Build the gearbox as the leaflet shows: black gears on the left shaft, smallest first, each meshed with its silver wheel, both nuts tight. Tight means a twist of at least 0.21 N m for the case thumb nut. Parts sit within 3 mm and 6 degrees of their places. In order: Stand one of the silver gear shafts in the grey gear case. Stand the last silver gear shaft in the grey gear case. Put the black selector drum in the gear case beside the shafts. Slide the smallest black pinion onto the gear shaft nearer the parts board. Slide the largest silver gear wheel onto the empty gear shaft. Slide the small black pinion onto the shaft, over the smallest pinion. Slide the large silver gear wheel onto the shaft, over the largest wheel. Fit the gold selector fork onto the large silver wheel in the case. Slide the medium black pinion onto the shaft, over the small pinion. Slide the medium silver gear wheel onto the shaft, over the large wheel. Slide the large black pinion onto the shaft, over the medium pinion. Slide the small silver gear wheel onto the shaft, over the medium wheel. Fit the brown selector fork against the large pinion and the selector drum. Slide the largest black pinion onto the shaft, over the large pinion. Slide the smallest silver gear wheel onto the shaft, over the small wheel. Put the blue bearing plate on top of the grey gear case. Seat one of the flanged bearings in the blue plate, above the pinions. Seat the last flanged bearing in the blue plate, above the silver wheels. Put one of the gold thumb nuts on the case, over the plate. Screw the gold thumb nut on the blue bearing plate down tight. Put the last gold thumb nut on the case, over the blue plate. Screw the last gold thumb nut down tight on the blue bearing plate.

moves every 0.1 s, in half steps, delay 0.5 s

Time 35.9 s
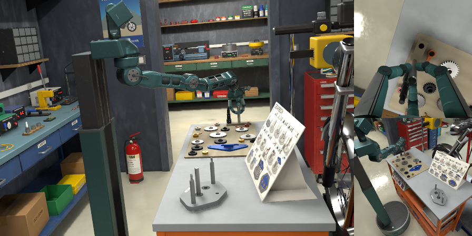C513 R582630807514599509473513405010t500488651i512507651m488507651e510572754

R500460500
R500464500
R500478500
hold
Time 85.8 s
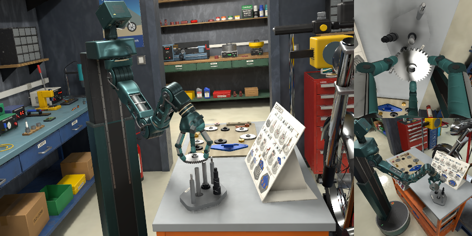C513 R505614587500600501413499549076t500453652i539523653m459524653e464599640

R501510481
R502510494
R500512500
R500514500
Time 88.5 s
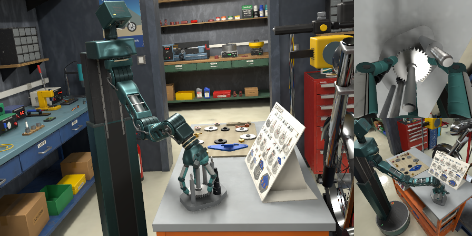C513 R505641573500600500413500549076t500453652i539523653m459524653e460599638

hold
R502496501t500522495
Rt500516497i476486492m525486492
Rt500505500i492495498m509495498
R502492501t500497501i503502500m498501500
R502470504t500495501i505503500m496502500
R502446504t500495500i506503500
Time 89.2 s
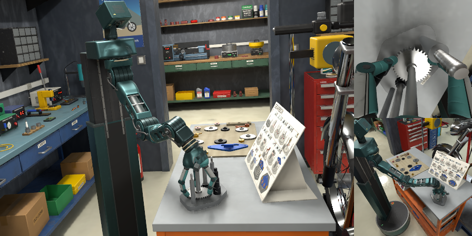C513 R505643573500600500413500549076t500453652i539523653m459524653e460600639

R500424503i504502500
R500410500i501501500
R499416502
R500432507502498501500
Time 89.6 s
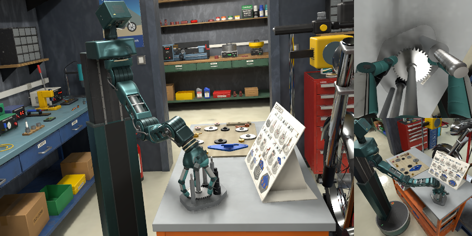C513 R505642573500600500413500549077t500454652i540523653m459524653e460600639

R508450523502494501500
R517464545502490501500
R525476570500484500500
R533484591500480500500
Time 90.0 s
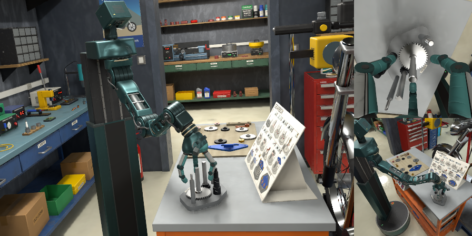C513 R506627573500600500413501549086t500449652i545526653m455526653e462595636

R533496604502478501500
R533506608502480501500t500503500i498499500m502499500
R528516607502482501500t500508500i493496500m507496500
R524524606502482501500t500512500i490494500m510494500
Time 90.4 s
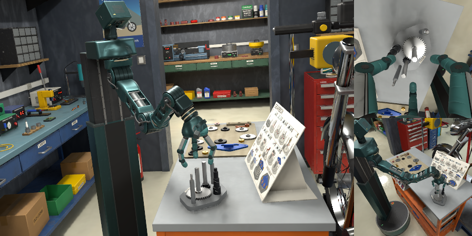C513 R507615578500600500411500545086t500449652i545526653m455526653e464592635

R518534607502484501500t500512500i490494500m510494500
R514538607502486501500t500503499i496498499m504498499
R506540604503486500500t500511497i486492496m514492496
R500540602503486500500t500503500i497498500m503498500
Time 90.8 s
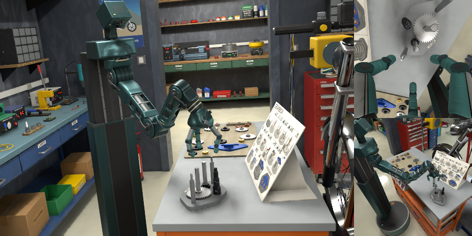C513 R514613599500600499405500532085t500449652i544526653m455526653e469601645

R496538601502486501500t500508499i491495498m510494498
R496538601502486501500t500497502i503502502m497502502
R493536601502486501500t500497501m497502501
R490534602500486500500
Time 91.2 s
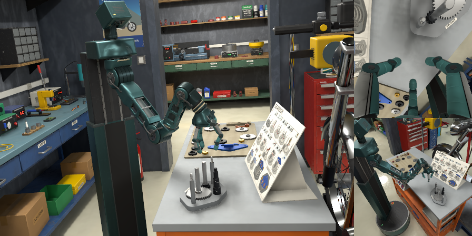C513 R518620622500600499402500520061t500462652i534520653m466520653e470611658

R485532603500486500500
R481530605502486501500
R480522606503482500500
R477514602503480500500
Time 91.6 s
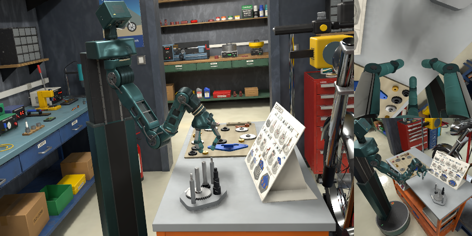C513 R518628644500600500400500509045t500468651i527515651m474515651e467621672

R470510592502474501500
R465508579502470501500
R468510554502474501500
R473510530502480501500
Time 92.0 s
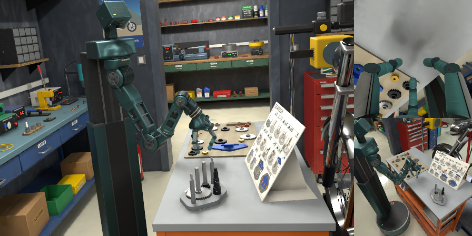C513 R515635667500600499400500499054t500464652i530518653m469518652e460629686

R486506512502488501500
R496502502
hold
R500500500
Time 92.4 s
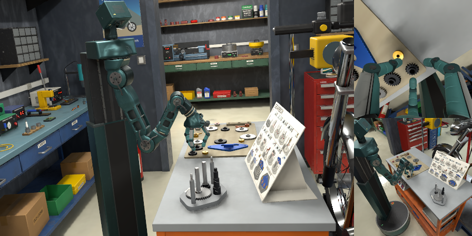C513 R509638687500600500402500480054t500464652i531518653m469518652e452632694

hold
hold
hold
R501502498
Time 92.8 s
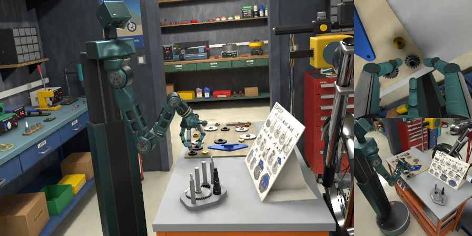C513 R505639691499600500404499471054t500464652i531518653m469518652e449634696

hold
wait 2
R497516500
R497534500
R499538502
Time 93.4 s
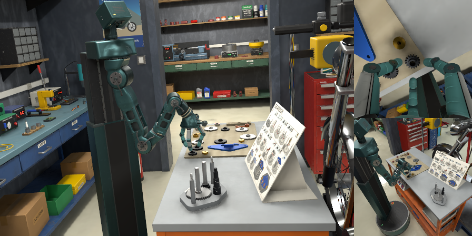C513 R505639691499600500404499471054t500464652i531518653m469518652e449634696

R500532500
R500520500
hold
hold
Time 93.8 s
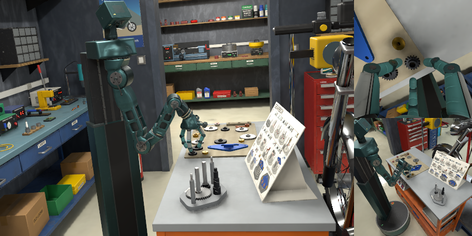C513 R505642691499600500404499471054t500464652i531518653m469518652e448634696

Rt500502500i497498500m502499500
Rt500508500i492496500m507496500
Rt500505500i495497500m504498500
Rt500505500i499500499m504497500
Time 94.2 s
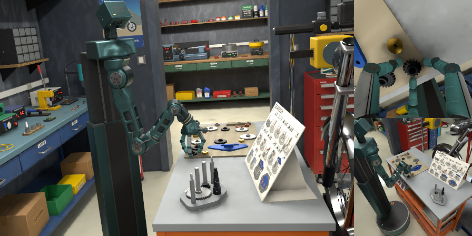C513 R505648691499600500404499471054t500464652i531518653m469518652e442635697

Rt500498500i500500499m504497500
Rt500498500
Rm505497500
Rm505497500
Rm505497500
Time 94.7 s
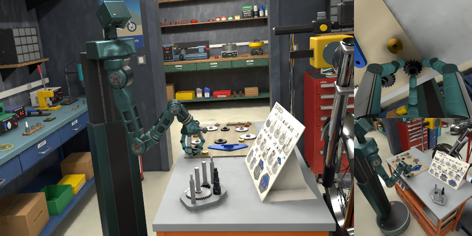C513 R505647691499600500404499471046t500470652i529516653m473515652e442635697

Rm506497500
R502498497m506496499
R502484497m507496499
R504466498t500506499i493496498m507496497
R503460500t500515495i481489492m517490490
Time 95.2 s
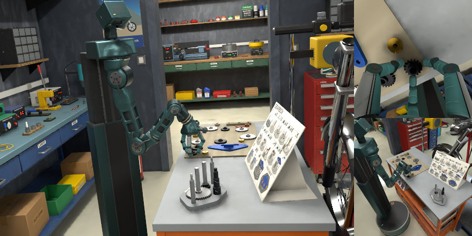C513 R505647691499600500404499471046t500468652i529517653m476514653e442635697

R500464500t500523490i472484485m525486483
R498478499t500498502i503502503m497502503
R500492500500500500500t500495505i508505507m492505508
R500500500t500494505i506504506m492505508
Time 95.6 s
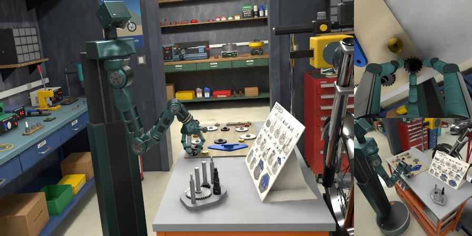C513 R505646691499600500404499471041t500468652i529517653m481511653e443635697

Rt500502501i499499502m499500503
Rt500504501i497498501m503498501
Rt500505500i496498500m504498500
Rt500505500i495497500m505497500
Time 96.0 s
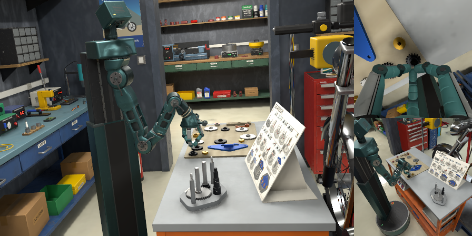C513 R505639691500600500404500471004t500485647i511506646m498501644e449633695

Rt500501500i498499500m501500500
Rt500494500i505503500m488507500
Rt500488500i511506500m482510500
Rt500484500i514508500m480512500
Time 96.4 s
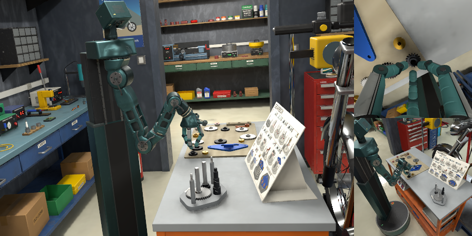C513 R505639691500600500404500471017t500480652i517510653m490506653e449633695

Rt500487500i512507500m485509500
hold
hold
hold
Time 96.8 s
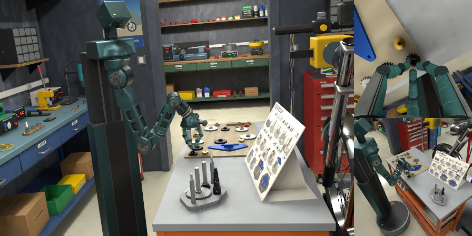C513 R505639691500600500404500471014t500482653i515509653m491505653e449633695

hold
hold
R501508498500494500500
R502518494500490500500
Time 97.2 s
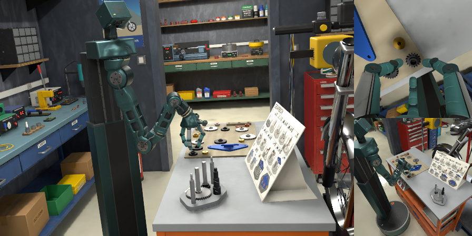C513 R505639691500600500404500471051t500465653i529517653m471517653e449633695

R501528496500490500500
R500536497
R500534500
R502526501500498500500
R502514501
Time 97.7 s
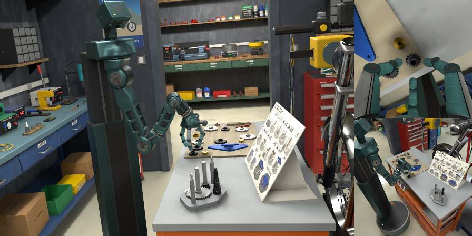C513 R506639691500600500405500469054t500465653i530518653m469518653e449633695

hold
hold
Rt500503500i497498500m502499500
Rt500508500i492496500m507496500
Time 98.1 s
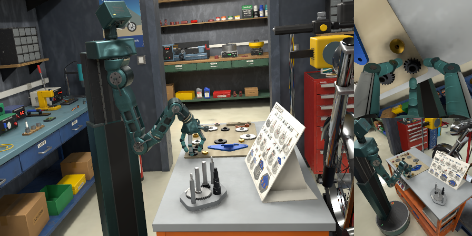C513 R506646690499600500406499465054t500465653i531518653m469518653e444635696

Rt500505500i495497500m504498500
Rt500506500i495497500m504498500
Rt500505500i499500499m505497500
Rt500506500
Rt500506499m505497500
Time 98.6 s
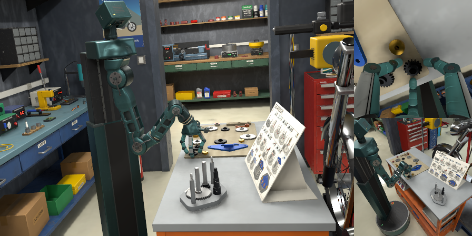C513 R506648690499600500407500464053t500465652i530517653m469518652e443635697

Rt500507499m505497500
Rt500502499m501499500
Rt500509496i487493495m512493495
R500500497t500517492i476486489m522487488
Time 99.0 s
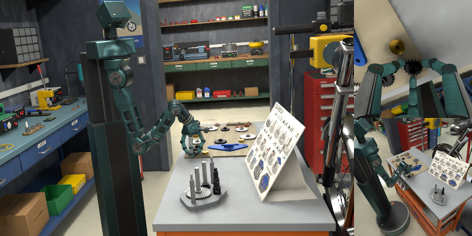C513 R506647690500600500407500464044t500470653i527515653m473516653e443635697

R500484497t500523488i470483483m529483482
R501464498t500520490i472484484m530483482
R503458500i476486486m526485484
R502460501
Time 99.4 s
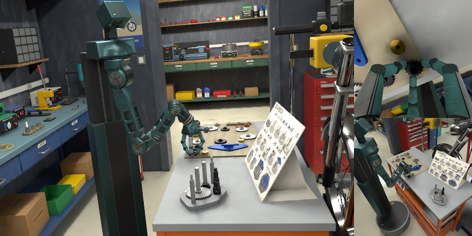C513 R506647690500600500407500464040t500474653i527516652m476514653e443635697

R500476500
hold
hold
hold
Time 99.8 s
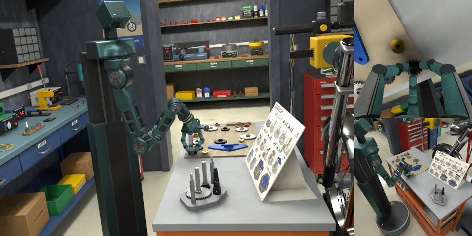C513 R506644690499600500407499464028t500481650i521512650m479512651e446634696

R506502478500508500500
R513504452500518500500
R517504426500526500500
R521500406500530500500
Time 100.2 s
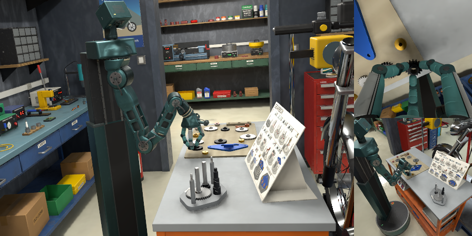C513 R506639690499600500407499464028t500481650i521512651m479512651e450633695

R521490399498532499500
R518482397498532499500
R515474397498530499500
R513468398498528499500
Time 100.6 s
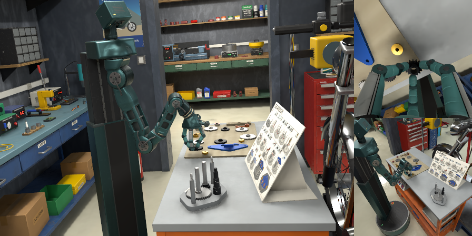C513 R507639685499600500405499470028t500481650i521512651m479512651e451633693

R510464398498526499500
R507460396500524500500
R504456396500524500500
R500452401497524500500
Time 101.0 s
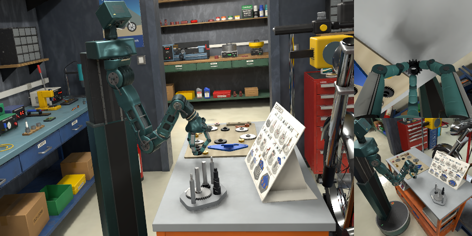C513 R512638664500600501400500493028t500481650i521512651m479512651e456630684

R498452404497522500500
R494452406498522499500
R492450405498522499500
R493452404498522499500
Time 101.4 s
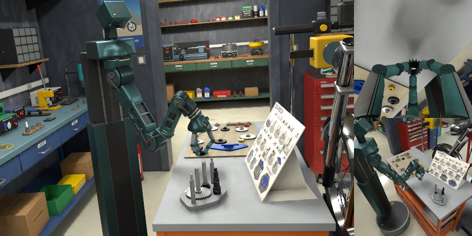C513 R514630642500600501401500513028t500481650i521512651m479512651e463623671

R498466407498520499500
R500482416499520502500
R503496438499516502500
R505506459498510499500
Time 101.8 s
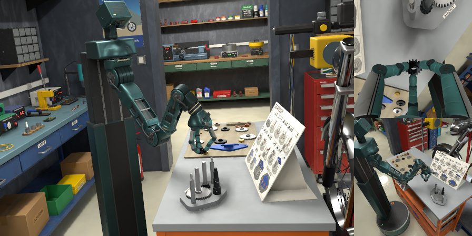C513 R513620621500600501404499530028t500481650i521512651m479512651e468613657

R504506481
R501502496
hold
hold
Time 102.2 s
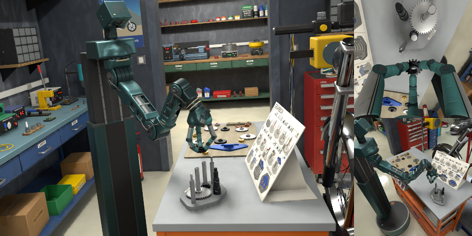C513 R513613601500600501410499544029t500481650i521512651m479512651e469602646

R502500477
R503500455
R502504457
R501512468
